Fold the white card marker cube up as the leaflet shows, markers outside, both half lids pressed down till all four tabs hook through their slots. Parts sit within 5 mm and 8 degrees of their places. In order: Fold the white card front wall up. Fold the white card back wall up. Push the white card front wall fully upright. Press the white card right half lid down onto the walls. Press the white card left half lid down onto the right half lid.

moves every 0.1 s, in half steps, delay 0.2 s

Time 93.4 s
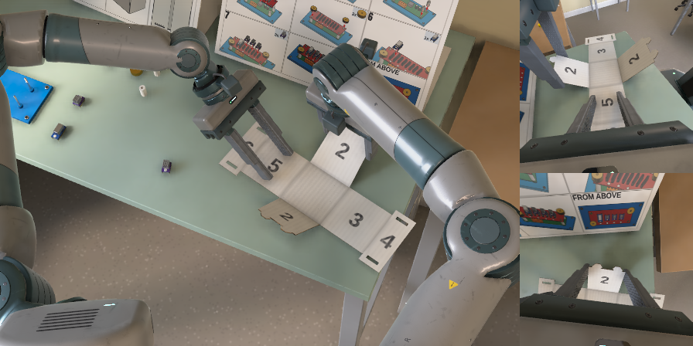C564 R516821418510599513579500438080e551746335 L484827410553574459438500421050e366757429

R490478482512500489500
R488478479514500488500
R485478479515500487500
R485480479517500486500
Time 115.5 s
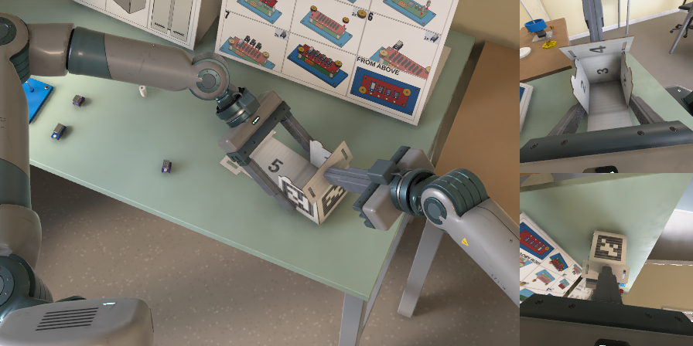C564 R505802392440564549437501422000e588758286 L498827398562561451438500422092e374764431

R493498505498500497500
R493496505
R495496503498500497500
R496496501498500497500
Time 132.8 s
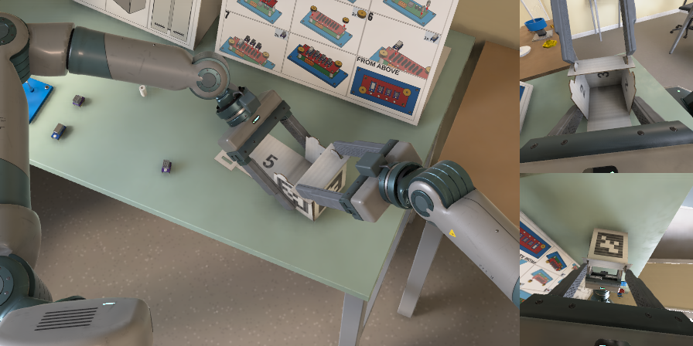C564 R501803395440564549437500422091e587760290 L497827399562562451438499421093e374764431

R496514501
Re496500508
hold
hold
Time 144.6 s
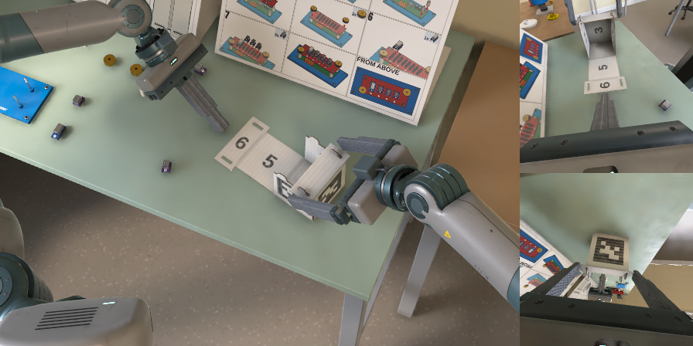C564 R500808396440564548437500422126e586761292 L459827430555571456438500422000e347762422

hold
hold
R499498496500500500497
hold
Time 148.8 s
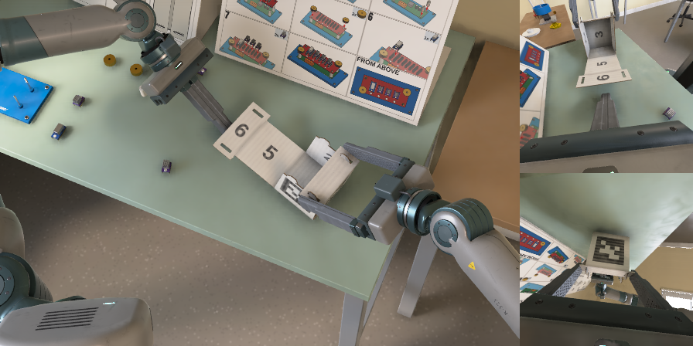C564 R503805393430545556437500422113e589776280 L463826426559565452437500422000e348764423

R497498500498500497500 L516494484494500492500
R496498501497500495500 L514492485493500493500
R496500501495500493500 L512492486493500493500
R494502502494500492500 L511490488
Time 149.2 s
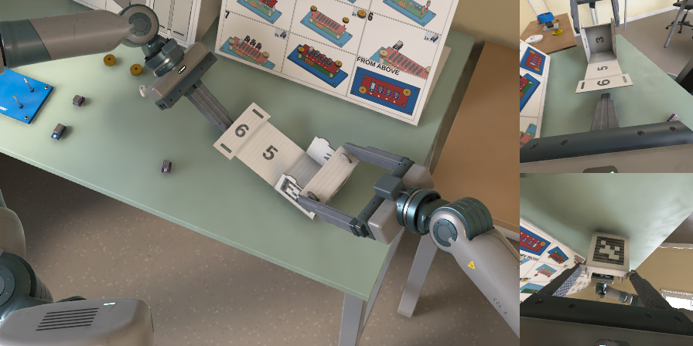C564 R503805394431546556437500422113e589775281 L466826424562561450437500422000e349765423

R494502502494500492500 L509490489
R492500503493500490500 L509486489
R494500502491500491500 L508482490
R492502503491500491500e494466526 L506478491
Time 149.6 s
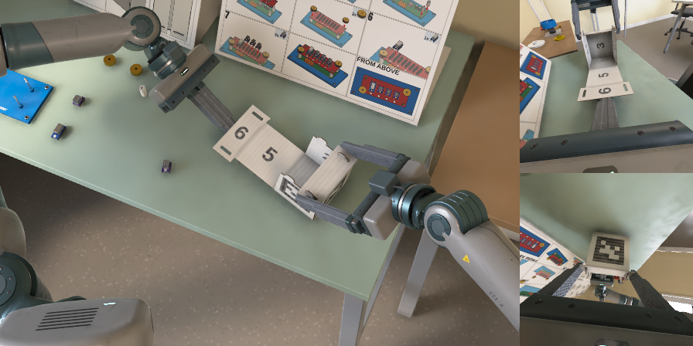C564 R502805394433551554437500422113e589771284 L467825423563558449437500422000e349766423

R492504503491500491500 L505476494
R493506505493500490500 L505472494
R493506505493500490500 L506472491
R495506503493500490500 L506472491
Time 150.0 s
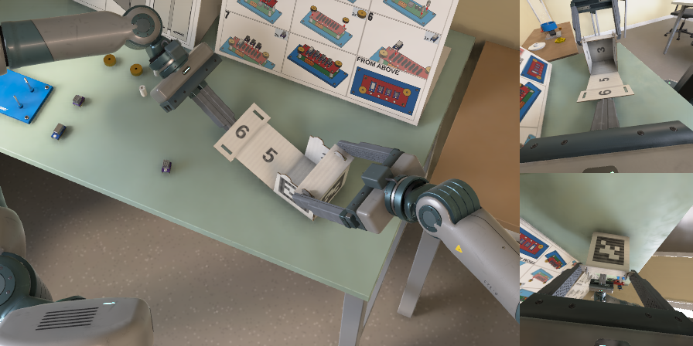C564 R501806395436556552437500422113e588766287 L468822422563558449437500422000e349764423

R494504502494500492500 L508474490
R496504501494500492500 L508474490
L510474490
L512474489
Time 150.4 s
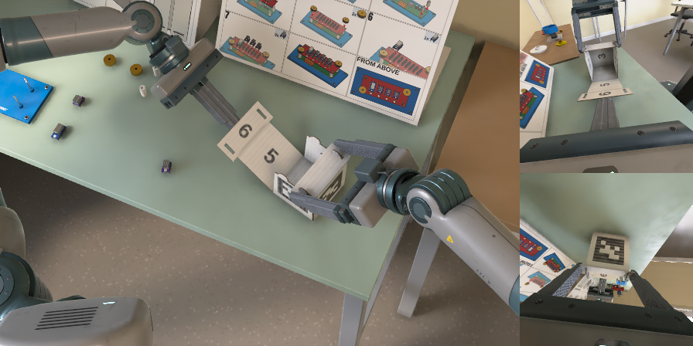C564 R500807396439562549437500422113e586762291 L470817420563558449437500422000e349763424

R499500498 L514476488
L515476487
L517476486501500502500
L517476483
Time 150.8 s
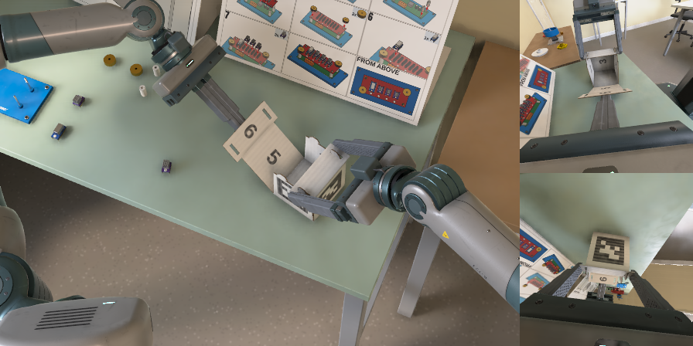C564 R500808397440564549437501422113e586761292 L472813419563558449437500422000e350761424

L519478482
L519480482
L519482482503500500500
L518482480
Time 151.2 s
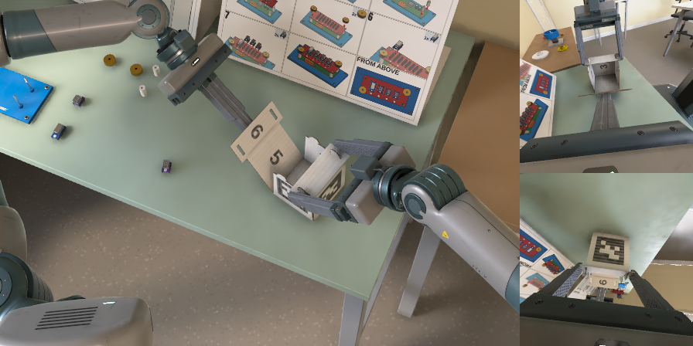C564 R500808397440564549437501422113e586761292 L474810417563558449437500422000e352760425

L518482480
L519484479501500502500
L521486478502500503500
L523486477
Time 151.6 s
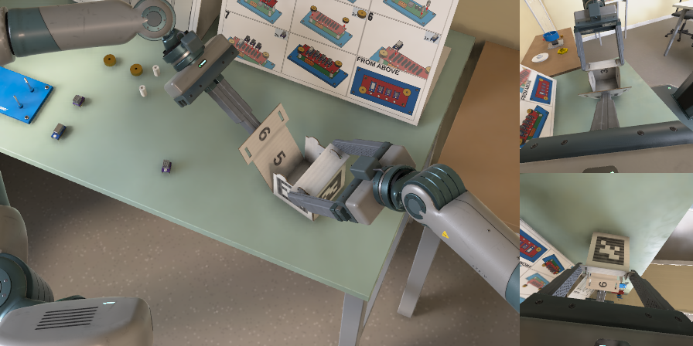C564 R500808397440564549437501422113e586761292 L478807414563559450437500422000e354758426

L523484477e525482507
L521486478501500502500
L521488478502500503500
L521490478503500505500
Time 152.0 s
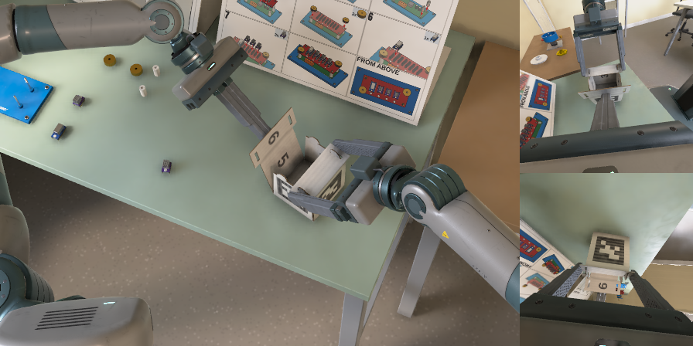C564 R500808397440564549437501422113e586761292 L482805411562561450437500422000e357755427

L522490479505500504500
L521490481505500504500
L519490482506500505500
L516492484506500505500
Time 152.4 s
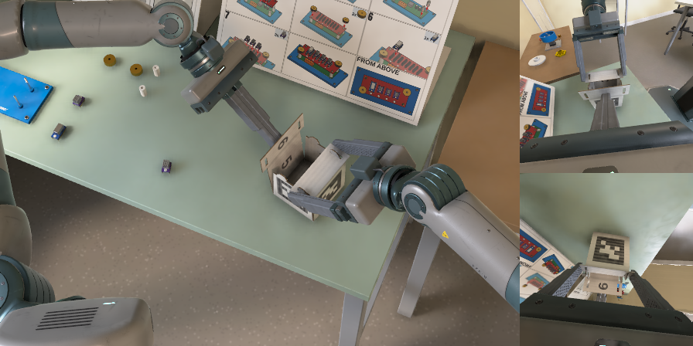C564 R500808397440564549437501422113e586761292 L485803408560563451437500422000e361753428

L514494485505500507500
L511496488506500508500
L510498490509500509500
L509498491510500510500
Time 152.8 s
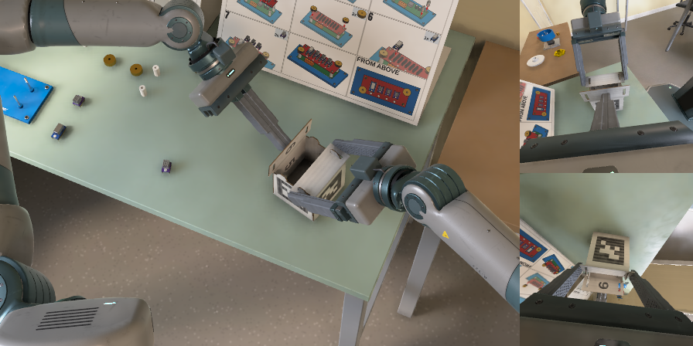C564 R500808397440564549437501422113e586761292 L488802405558567453437500422000e365750429

L509496491510500510500
L506498491510500510500
L504498492511500512500
L503500493511500512500
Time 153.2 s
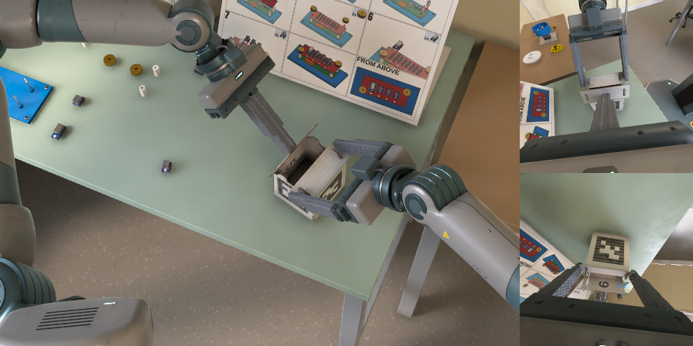C564 R500808396440564549437501422113e586761292 L490802404554572457437500422000e369745429

L502498496510500510500
L503500498506500508500
hold
hold
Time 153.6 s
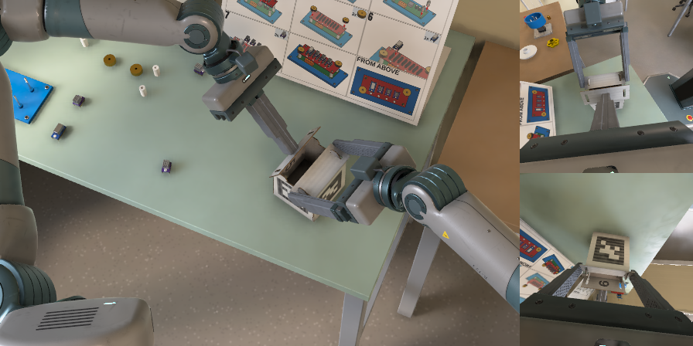C564 R500808396440564549437501422113e586761292 L490802404549578461437501422000e373741429

R499498498500500500500
L499498498
hold
L500498497503500500500
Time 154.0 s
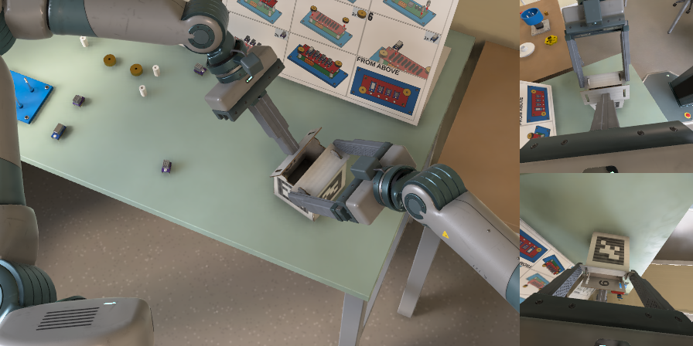C564 R500808397440564549437500422113e586761292 L490803404547579461437500422000e374741429

L502500496506500505500
L502500496510500510500
L504498495512500514500
L505498497512500514500
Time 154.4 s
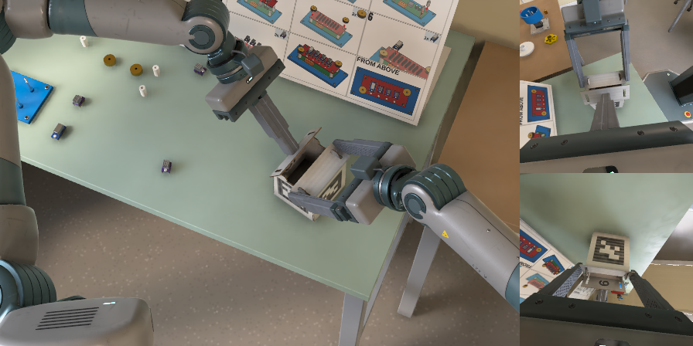C564 R500808397440564549437500422113e586761292 L490803404545581463437500422000e375739429

L504500495512500514500
L502502496512500514500
L502502496512500514500
L503502498512500514500e540466494
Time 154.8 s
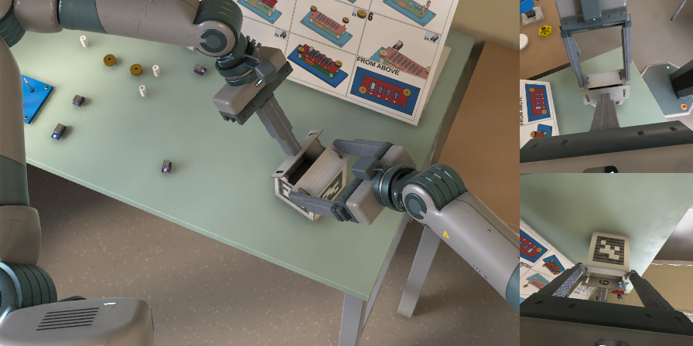C564 R500808397440564549437500422113e586761292 L491803404539587469437500422000e381734429

L505500497512500514500
L503500498512500514500
R498498497 L502502496512500514500
L500502497510498510500
